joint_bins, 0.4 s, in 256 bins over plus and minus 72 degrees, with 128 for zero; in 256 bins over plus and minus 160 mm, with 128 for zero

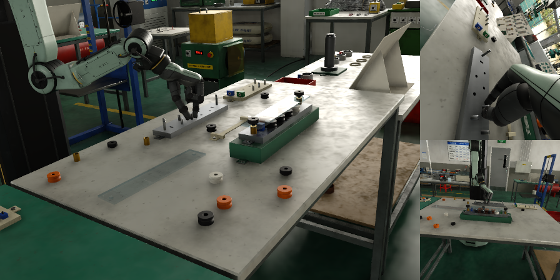R joints -24 -2 115 16 -75 -50, 488 242 36, 28 -9 -96, 35 94 1, 0, tips 19 42 149, 22 66 150, 8 54 76, -13 51 68. Torso joints 655. Base. Camera 1359 -638 435, -63 69 -37, 75 65 -6

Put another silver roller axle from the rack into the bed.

128 128 129 128 127 128 11 128 123 128 127 133 128 128 128 129 128 128 130 128 128 128 128
